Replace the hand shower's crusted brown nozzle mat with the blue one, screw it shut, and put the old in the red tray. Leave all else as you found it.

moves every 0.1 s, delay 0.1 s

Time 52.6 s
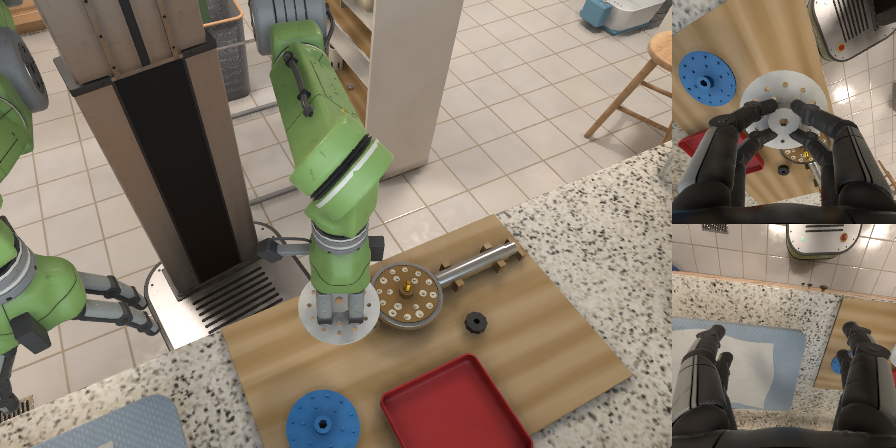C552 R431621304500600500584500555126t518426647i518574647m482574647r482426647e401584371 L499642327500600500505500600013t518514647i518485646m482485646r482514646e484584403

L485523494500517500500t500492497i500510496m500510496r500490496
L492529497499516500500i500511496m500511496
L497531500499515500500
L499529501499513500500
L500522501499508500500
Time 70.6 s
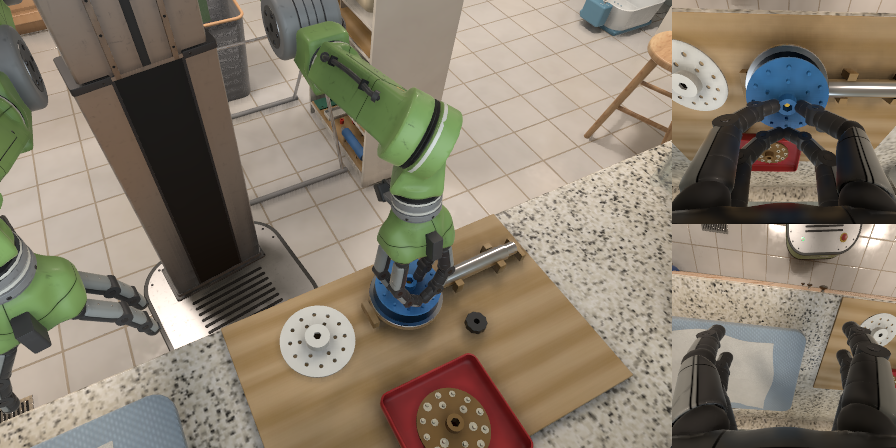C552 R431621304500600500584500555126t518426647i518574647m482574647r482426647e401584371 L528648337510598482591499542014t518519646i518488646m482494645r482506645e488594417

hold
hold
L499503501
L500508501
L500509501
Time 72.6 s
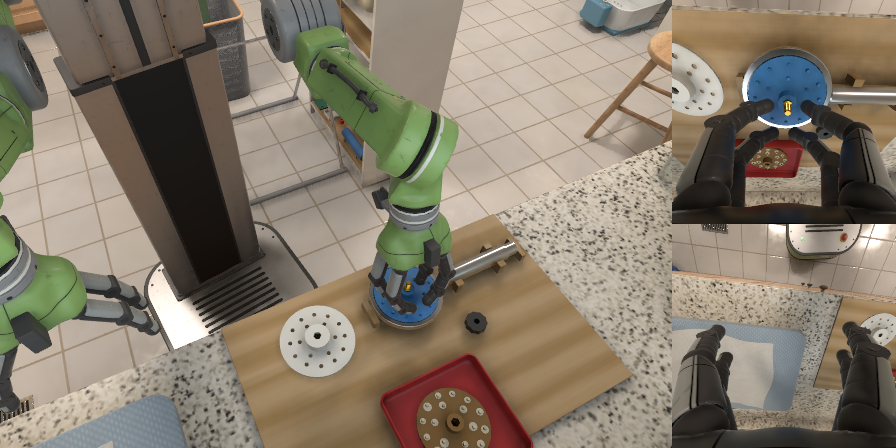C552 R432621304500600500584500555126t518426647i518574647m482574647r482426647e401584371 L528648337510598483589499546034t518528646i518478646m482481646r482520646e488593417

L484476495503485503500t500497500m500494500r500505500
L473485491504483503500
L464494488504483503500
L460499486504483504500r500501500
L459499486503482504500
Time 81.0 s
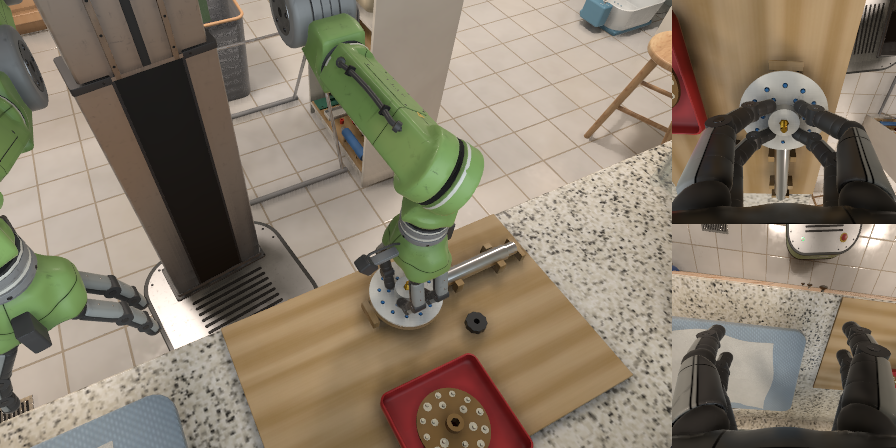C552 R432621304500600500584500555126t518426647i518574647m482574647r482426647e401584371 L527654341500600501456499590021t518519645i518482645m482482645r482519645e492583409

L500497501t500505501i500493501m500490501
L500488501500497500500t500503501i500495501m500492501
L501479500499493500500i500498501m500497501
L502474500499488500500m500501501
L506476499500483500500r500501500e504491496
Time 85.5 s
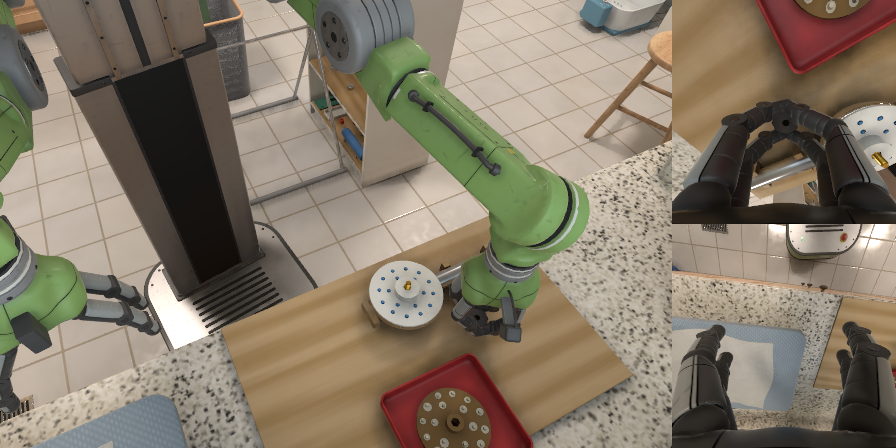C552 R432621304500600500584500555126t518426647i518574647m482574647r482426647e401584371 L552656330500600500400500508000t519503645i518498644m482497645r482508645e509580394

L498474502500484500500e499493501
L497474502500483500500t499494498i500509496m500511495r500488495e498497502
L493477503500482500500t499494497i500510495m500512494r500487494e496497503
L488483505500482501500t499492496i500512494m500513493r500485493e493497505
L483489508500482501500i500513494m500514493
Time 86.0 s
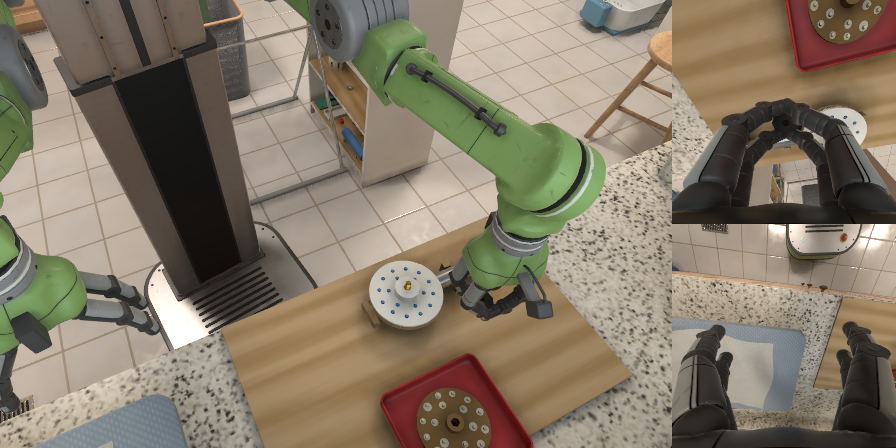C552 R432621304500600500584500555126t518426647i518574647m482574647r482426647e401584371 L550644332500600500403500476000t520503645i518497645m482497645r482508646e506578397

L479493509500482500500
L475496511501482500500t498492496
L474498511501483501500
L473500512500483501500
L473500511500482500500
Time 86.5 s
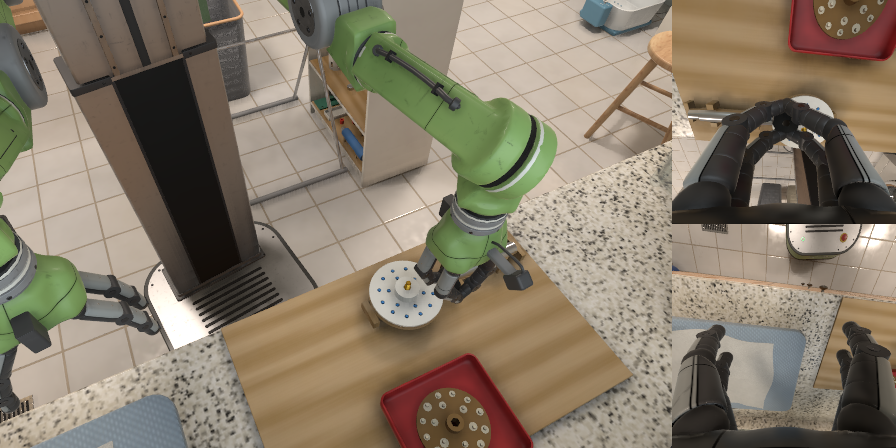C552 R431621304500600500584500555126t518426647i518574647m482574647r482426647e401584371 L537642337500600499416500446000t520503645i518497645m482498645r482508646e498579404

L474501511501482500500
L477503510501483501500
L484506507500486501500
L492508504500489501500
L497506502
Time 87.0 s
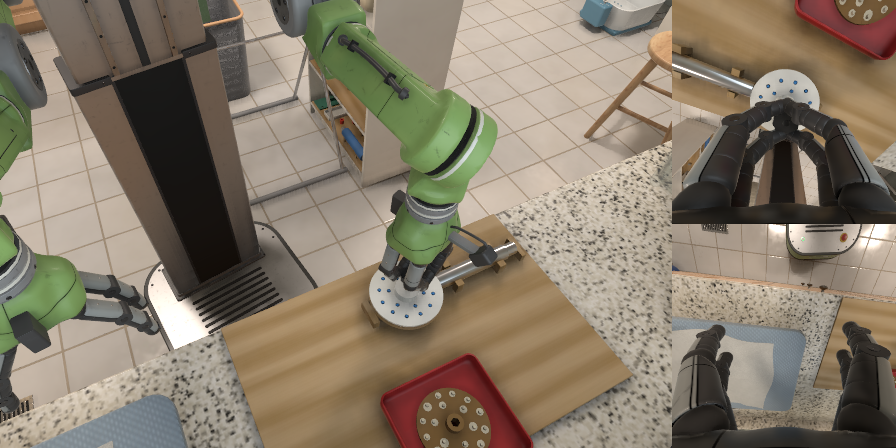C552 R431621304500600500584500555126t518426647i518574647m482574647r482426647e401584371 L527644341500600500434500425000t520503645i518497645m482498645r482509646e492580410

L499502501500498500500
hold
hold
L500500503
L500502504
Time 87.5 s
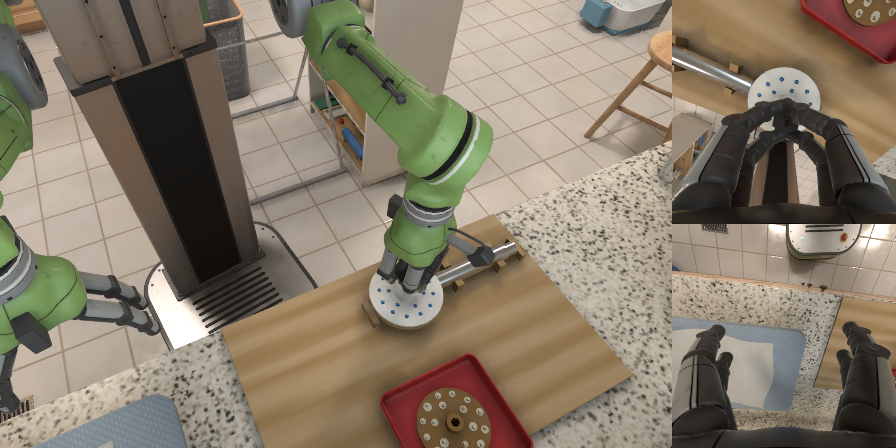C552 R431621304500600500584500555126t518426647i518574647m482574647r482426647e401584371 L527645341500600500435500424000t520503645i518497645m482498645r482509646e492580410

L500504503
L500507502
L500508501
L499508501
L499505502
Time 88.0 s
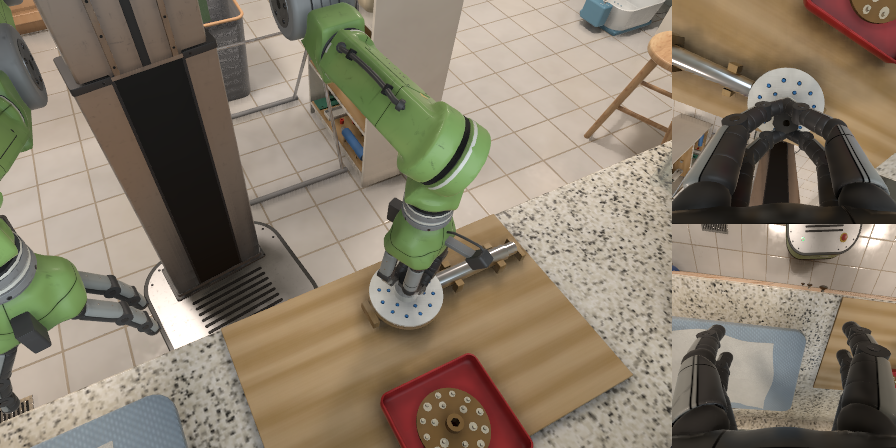C552 R432622304500600500584500555126t518426647i518574647m482574647r482426647e401584371 L527649341500600500435500424000t520503645i518497645m482498645r482509646e492581410

hold
hold
L499501502500510500500
L499501502500521500500
L499501502501536500500
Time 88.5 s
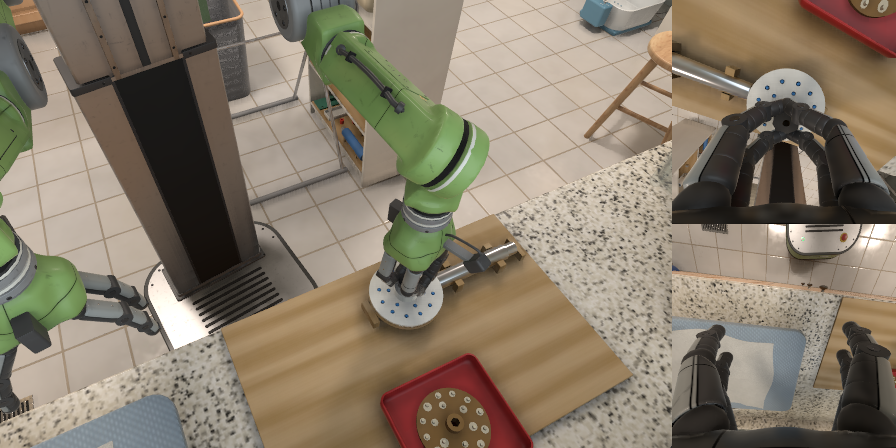C552 R431621304500600500584500555126t518426647i518574647m482574647r482426647e401584371 L527649341500600499425500434000t520503645i518496646m482498645r482509646e492582411

L499501502501549500500
L498501502500555500500e500511499
L498501502500556500500
L498501503501556500500
L498502503501557500500
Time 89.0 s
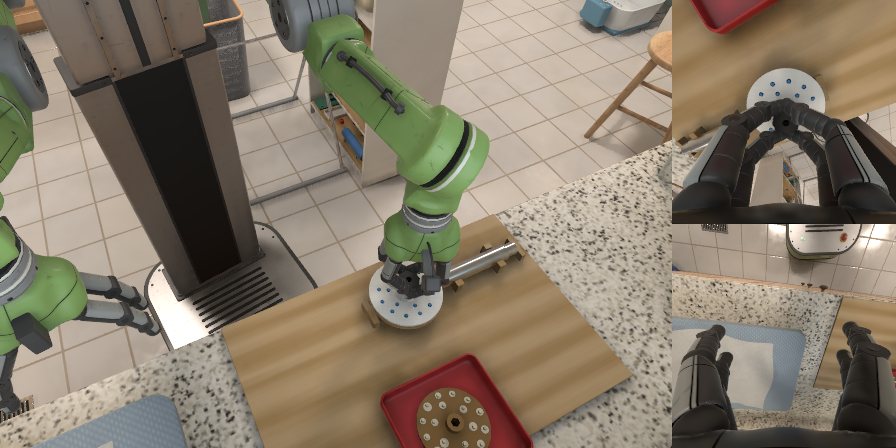C552 R432621304500600500584500555126t518426647i518574647m482574647r482426647e401584371 L527649341501600500403501523000t520502645i518496646m482498645r482509646e492586411

L499502503501556500500
L499501503501556500500
L499502503501556500500
Re501499499 L499502504501557500500e501512499
L500502504501557500500
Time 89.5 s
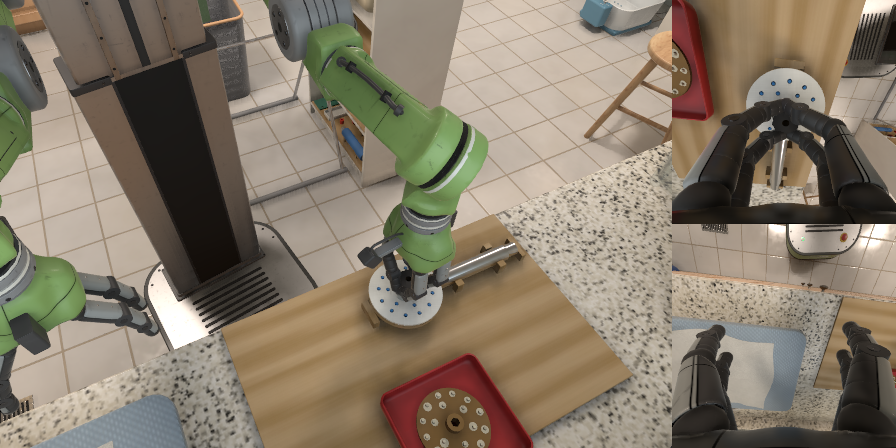C552 R431622304500600500584500555126t518426647i518574647m482574647r482426647e401584371 L527649341500600499469501595000t520502645i518496646m482498645r482509646e492590410

L500502504501556500500
L500501504501556500500
L501502504500556500500
L501502504500557500500
L501501504501556500500
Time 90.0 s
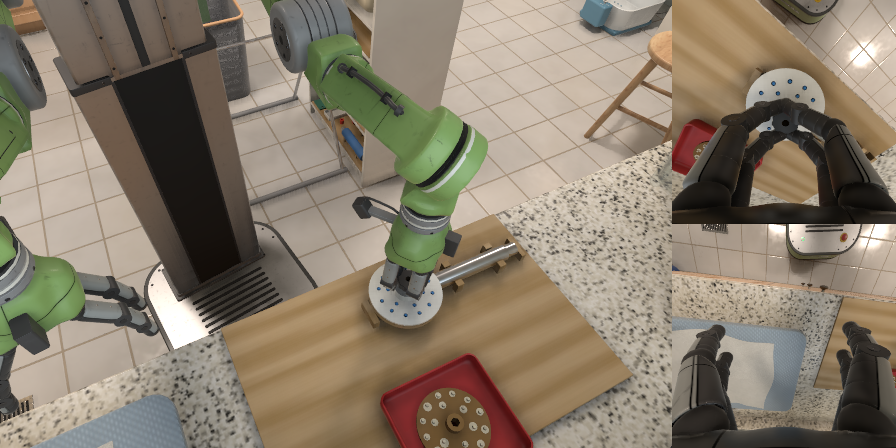C552 R431622304500600500584500555126t518426647i518574647m482574647r482426647e401584371 L527649341500600499565501576000t520502645i518495646m482498645r482508646e492594410

L502502504501556499500
L502502503500556499500
L502501503500556500500
L502502503501556500500
L502502503500556500500
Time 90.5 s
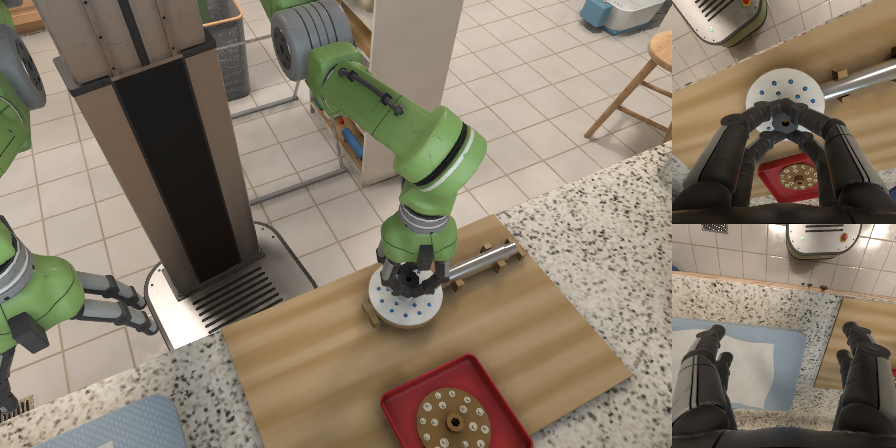C552 R431621304500600500584500555126t518426647i518574647m482574647r482426647e401584371 L526649341500600500599500485000t520501645i518495646m482498645r482508646e492598410

L502501503500556500500
L502501502500556500500
Re500499499 L502502502500557499500e501511498
L502502502499557500500
L502501501500554500500
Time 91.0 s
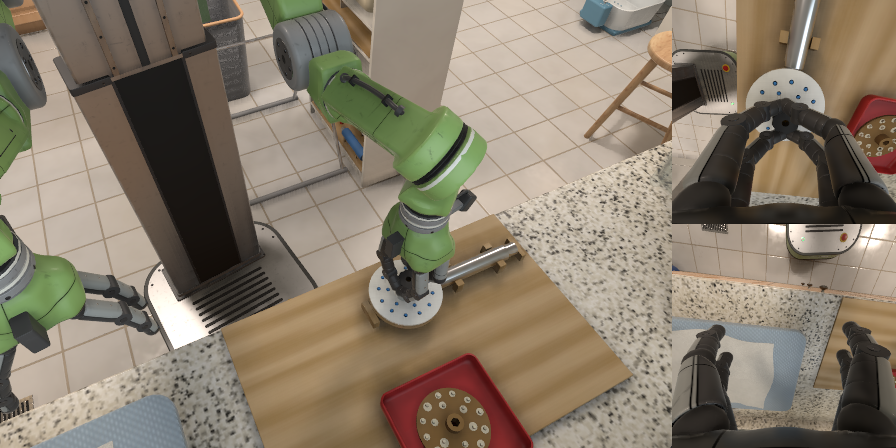C552 R431621304500600500584500555126t518426647i518574647m482574647r482426647e401583371 L527649342500600500538500407000t520501645i518495646m482498645r482508646e493602409

L502501501500546500500
L501501501500537500500
L501501501500521500500
L501501501500508500500
hold
